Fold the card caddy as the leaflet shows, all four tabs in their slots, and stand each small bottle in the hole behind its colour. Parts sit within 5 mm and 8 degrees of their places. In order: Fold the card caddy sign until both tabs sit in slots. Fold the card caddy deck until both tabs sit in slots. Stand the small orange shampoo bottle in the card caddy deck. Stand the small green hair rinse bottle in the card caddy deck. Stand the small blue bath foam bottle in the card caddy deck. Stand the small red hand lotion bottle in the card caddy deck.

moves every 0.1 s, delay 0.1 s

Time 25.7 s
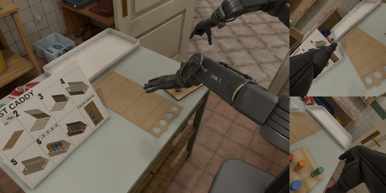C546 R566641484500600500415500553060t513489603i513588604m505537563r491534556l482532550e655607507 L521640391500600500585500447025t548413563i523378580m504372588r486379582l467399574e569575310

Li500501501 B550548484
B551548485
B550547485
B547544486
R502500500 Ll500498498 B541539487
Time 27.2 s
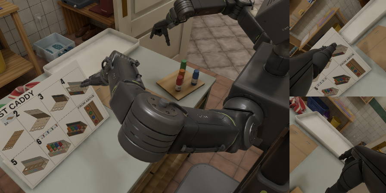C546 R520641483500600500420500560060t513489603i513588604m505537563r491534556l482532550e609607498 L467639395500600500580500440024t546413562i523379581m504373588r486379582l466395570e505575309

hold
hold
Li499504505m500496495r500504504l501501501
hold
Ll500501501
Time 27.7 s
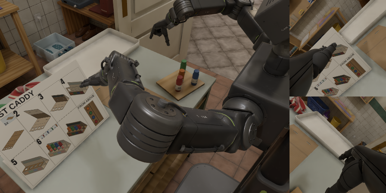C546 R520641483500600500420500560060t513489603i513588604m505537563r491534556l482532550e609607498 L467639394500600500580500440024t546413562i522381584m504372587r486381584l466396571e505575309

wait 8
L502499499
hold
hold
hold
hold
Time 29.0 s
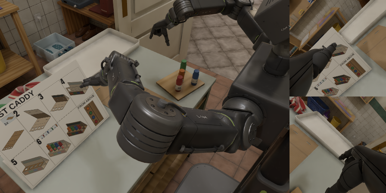C546 R520641483500600500420500560060t513489603i513588604m505537563r491534556l482532550e609607498 L467639394500600500580500440023t546413562i522383586m504370585r486382586l466397571e505575309

L499499496
L493499487499500501500
L484499472498501501500
L476502456497502501500e506518469
L471507441496504500500
L471517432496507499500e511539454
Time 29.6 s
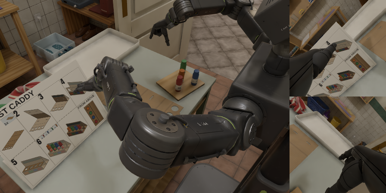C546 R520641483500600500420500560060t513489603i513588604m505537563r491534556l482532550e609607498 L462640385499600498579499439023t546413562i522383586m504370585r486382586l466397571e506578304

L475530429496512497500
L483547433497517495500e510568455
L493565447499523493500
Re499499500 L506580469501530491500e502592479
L519588497504537490500e496599497
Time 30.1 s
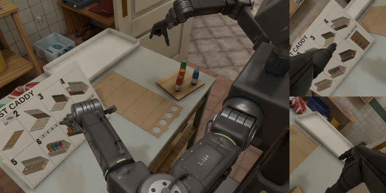C546 R520641483500600500420500560060t513489603i513588604m505537563r491534556l482532550e609607498 L453655360504600495565493424023t546413562i522383586m504370585r486382586l466397571e510601284

L532589526507543491500e491601516
L543581554510549493500e487597534
L551569577512554497500e483589551
L555553588514555500500e481574562
L556537590515553503500e482558566
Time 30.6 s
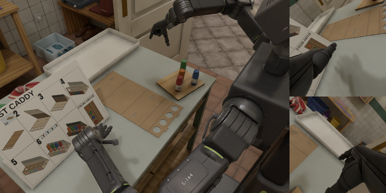C546 R520641483500600500420500560060t513489603i513588604m505537563r491534556l482532550e609606498 L467689374513599500507499400023t546413562i522383586m504370585r486382586l466397571e507640290

L554523584516549505500e484543564
L549513572515542506500
L540506556512533506500e491520547
L529502538509523504500
L517500520
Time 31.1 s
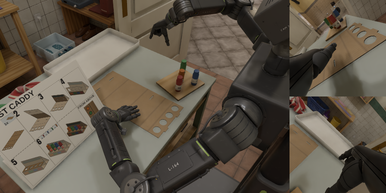C546 R520641483500600500420500560060t513489603i513588604m505537563r491534556l482532550e609606498 L486697405511599511448515416023t546413562i522383586m504370585r486382586l466397571e501658314

L508499508
hold
hold
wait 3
R501500498499500500500
R500502495497499500500
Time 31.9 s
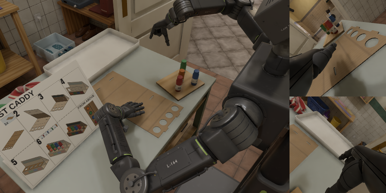C546 R520641483500600500420500560060t513489603i513588604m505537563r491534556l482532550e609606498 L489697408511598514442518421023t546413562i522383586m504370585r486382586l466397571e500659319

R498506488492498500500
R495509480486497501500e496505500
R493512471479497501500
R491513462472497501500e493507499
R489512453465497502500e493509499
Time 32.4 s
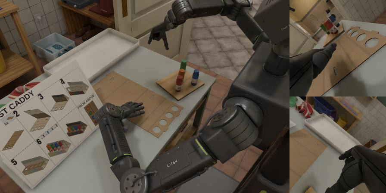C546 R518644476500599484419509557060t513489603i513588604m505537563r491534556l482532550e608608498 L489697408511598514442518421023t546413562i522383586m504370585r486382586l466397571e500659319

R487507446458498503500e493510499
R484500441452501504500e492512499
R481490441445505504500e491515499
R477480444439509504500e490517499 Le500499501
R471469453434515503500e490519498 L501500500e500499501
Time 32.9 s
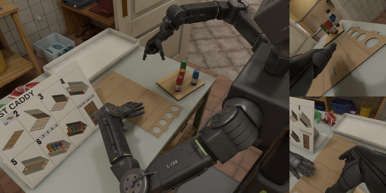C546 R512645452496571430418537543060t513489603i513588604m505537563r491534556l482532550e605612497 L489697408511598514442518421023t546413562i522383586m504370585r486382586l466397571e500659319

R464460468430521502500e490521498
R457456489427528499500e490523497
R451459513424535496500e489525496
R446469539423542491500e491527496
R445488563423548486500e490528495
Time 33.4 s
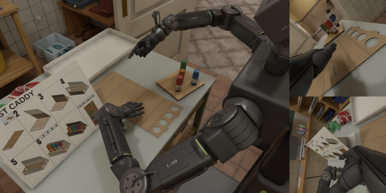C546 R494627443466484407428567515060t513489603i513588604m505537563r491534556l482532550e601619496 L489697408511598514442518421023t546413562i522383586m504370585r486382586l466397571e500659319

R447512578425552480500
R449536578427554475500e480527489
R452557559431554469500e468524482
R458573530435551462500e455520474
R471583510437546456500e452513471
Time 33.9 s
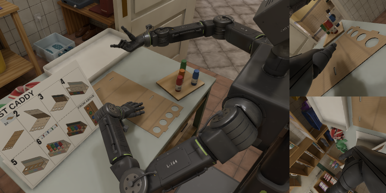C546 R471633473415448496450584478060t513489603i513588604m505537563r491534556l482532550e595629493 L489697409511598514442517421023t546413562i522383586m504370585r486382586l466397571e500659319

R491586506437542454500
R511582515436540456500
R526575521437538460500
R535566521438536465500e493504494
R538555512440534469500e497504497
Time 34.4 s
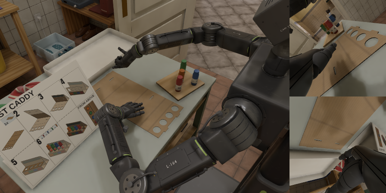C546 R470668481424529559470565430060t513489603i513588604m505537563r491534556l482532550e582633485 L489697408511598514442518421023t546413562i522383586m504370585r486382586l466397571e500659319

R537543503443532472500e499503498
R534532495446529475500e499504498
R529520489450525478500
R524511487454522482500e499505498
R519503487459518485500
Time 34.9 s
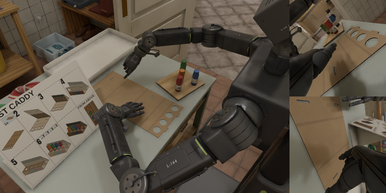C546 R485686481468588535452516414060t513489603i513588604m505537563r491534556l482532550e582635485 L489697408511598514442518421023t546413562i522383586m504370585r486382586l466397571e500659319

R515498488464515487500e498502498
R512495489469512490500
R509494491475510492500
R506494494481507495500e498501498
R504495496488505496500
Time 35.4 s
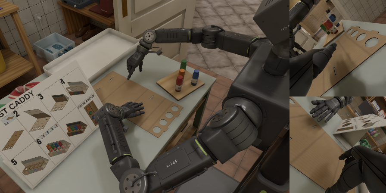C546 R490686475486599495436487424060t513489603i513588604m505537563r491534556l482532550e582637484 L489697408511598514442518421023t546413562i522383586m504370585r486382586l466397571e500659319

hold
R502498498497501499500
hold
hold
R502499500
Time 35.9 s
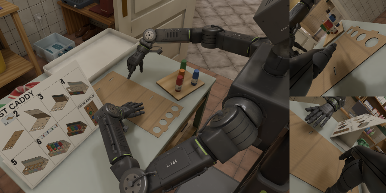C546 R491685474489598487433483428060t513489603i513588604m505537563r491534556l482532550e582636484 L489697408511598514442518421023t546413562i522383586m504370585r486382586l466397571e500659319

hold
hold
hold
R502499499
R503498499
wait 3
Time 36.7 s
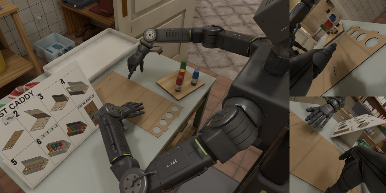C546 R492685474488598487433483428060t513489603i513588604m505537563r491534556l482532550e583636485 L489697408511598514442518421023t546413562i522383586m504370585r486382586l466397571e500659319

R501501500t500501500i499499500 L501501500
R501503500t500506501i499493500 L502504500
R501506500t500509499i500488493 L502507501
R501507499t500512495i500488490 L503509502
R501508500t500513488i500490487 L502510503
R500508500t500511488i501491492 L502511503
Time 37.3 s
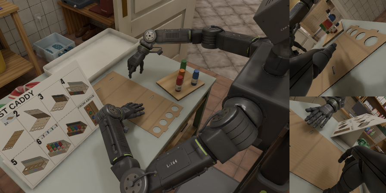C546 R491686474489598487433483428043t513500602i513573599m505537563r491534556l482532550e582637484 L489699409511598514442518421023t546413562i522383586m504370585r486382586l466397571e500660319

R500509500t500510492i500495497 L502511503
R501509500t500505497i500497500 L503511503
R501509500t500503499i500497500 L503511503
R501509500t500502499 L503511503
R501509500t500507499i501493498m500500498r500500498l501501499 L502511502
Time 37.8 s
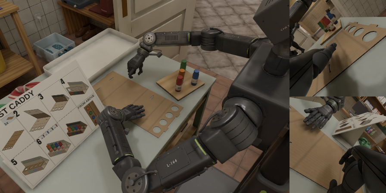C546 R491690474489598487433483428025t513513591i513564592m505537563r491534556l482532550e581639483 L490704410511598514442518421023t546413562i522383586m504370585r486382586l466397571e501662321

R501508500t500501500i500499500m501500500r501500500l501500500 L501510501
R501507500t501503500i501496499m500500499r500500499l500500499 L501509500
R501505501t501498500i500503500m500500501r500500501l500500501 L501508500
R501503500t500499500
R501501500i499503501
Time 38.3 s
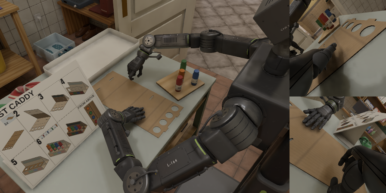C546 R491694474489598487433483428018t514517590i514560591m505537562r492534555l482533549e580641482 L490708411511598514442518421023t546413562i522383586m504370585r486382586l466397571e502663322

Li500498497r501501501
Li500496494r501502502
Lr502502503
Li501495494r501503504
Ri504494503 Li501499498r501504504
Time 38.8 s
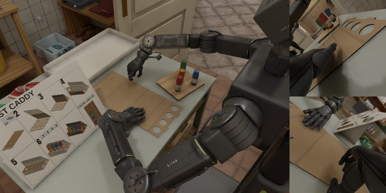C546 R491694475489598487433483428021t513516590i513563592m505537563r492534556l482533550e580641481 L490709411511598514442518421025t546413562i522381583m504370585r486382586l466397571e502664322

Li500502502
Ri503497503 Li499505505r500501500
Ri502513503 Lr499499498
hold
Ri501514502 Li500501502r499501500
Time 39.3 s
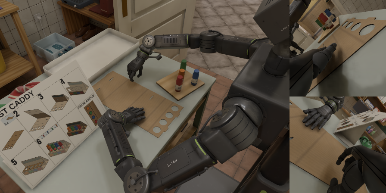C546 R491694475488598487433483428023t513516590i518566597m505537563r492534556l482533550e580641481 L490709411511598514442518421024t546413562i521383585m504370585r486382585l466397571e502664322

Ri501514500 Li500503503r499503502
Ri501514499 Li501504504r500504504
Ri501514498 Li501505504r501504505
Ri501514496 Li501505504r501505506
Ri501514495 Lr502505505
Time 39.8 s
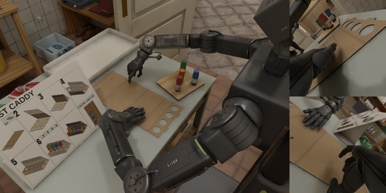C546 R491694475488598487433483428034t513516590i520588597m505537563r492534556l482533550e580641481 L490709411511598515442518421023t546413562i522384587m504370585r486383587l466397571e502664322

Ri501514494 Li500503503r502504504
Ri501510496 L501502499499501501500i499504504r501502502
Ri501507497 Li499505505r501501501
Ri501505498 Li499504504r500500499
R501500499i500504499 Li499502503r500498497
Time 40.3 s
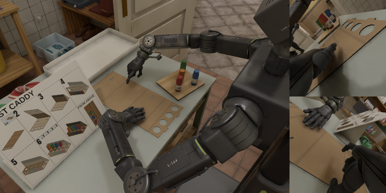C546 R491694475488598487433483428043t513516590i521606590m505537563r492534556l482533550e580641481 L490709411511598515441519421023t546413562i521385587m504370585r486383587l466397571e502664322

R501501499501500500500i500504499 Li499502502r500497496
R500503499502500499500i500504498 Li500501501r501498497
R500505499502499498500i500504498 Li501496495r500501501
R499506500503499498500i500504498 L501502500i502495495
R500508500503499497500i500504498 Li503495495r500502502
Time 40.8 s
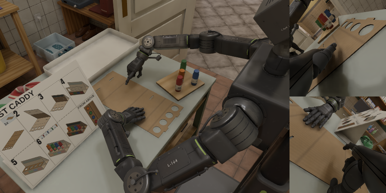C546 R490695474490599488433485427046t513516590i521613587m505537563r492534556l482533550e579641481 L490709411511598514441518421024t546413562i521382585m504370585r486381584l466397571e502664322

R501508500503499497500i501504497 L501501500i503496494r500502503
R501508499503499497500i501504497 Li500501501r499504505
R500508498504499497500i501504497 L501501500i499502502r499505506
R499508499504499497500 Li498502502r499507507
R499508499504498497500i500501499 L501502500i499499499r499508507
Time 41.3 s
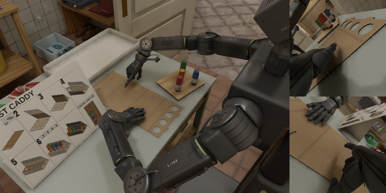C546 R490699474494600493434491426050t513516590i523620582m505537563r492534556l482533550e576641478 L490709411511598515441518421024t546413562i523382585m504370585r486381586l466397571e502664322

R500508500 Li498496495r499502502
R500508499 Li498495494r499499498
R500508499 L501503500i499498498r499497496
R500506499 Li501502502r499496495
R501504500 Li501504505m499498497r500500499
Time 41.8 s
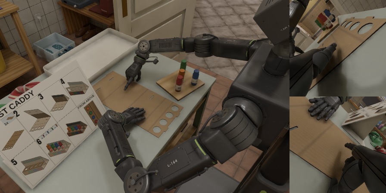C546 R489702474496600495435494424050t513516590i523621581m505537563r492534556l482533550e573642475 L490710411511598515441518421026t546413562i521379581m504370584r485379583l466397571e503664322

Li501505505m499496493r501504503
Li501507507r501505505
Li502507507m499496493r501506507
Lm500499499r501504506
Lm501501501r501505506
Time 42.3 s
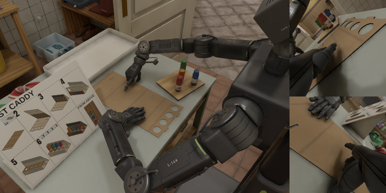C546 R489703475496600495435494424050t513516590i523621581m505537563r492534556l482533550e572642474 L490709411511598515441518421026t546413562i522382584m503367581r486381584l466397571e503664322

Li501505505m501502502r502508508
R501500499 Lm500503504r501506505
Lm500503503r501501501
R500501498 Lr500498497
R500500497 Lm500501501
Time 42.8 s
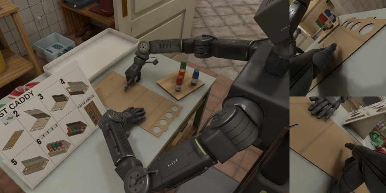C546 R489704475496600495435494424050t513516590i523621581m505537563r492534556l482533550e572642473 L490709411511598515441519421024t546413562i522382585m504371585r486381585l466397571e503664322

R499500496 Lr499498497
R499499496 Lr499501500
R499499496 Lm500501502r500503503
R500499496 Lm500502503r500503504
Lr501504505
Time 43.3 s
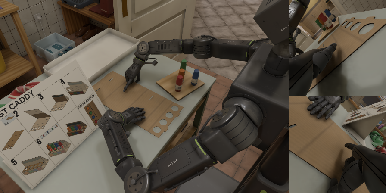C546 R488704473496600495435494424051t513515590i523621581m505537563r492534556l482533550e571642472 L490710411511598515441519421024t546413562i522382584m504370585r485380584l466397571e503664322

R500500497 Lm500503503r501506506
R500500497 Lm500499498r501508507
Lm500497495r501509508
Lr501509507
R501500498 Lm501500500
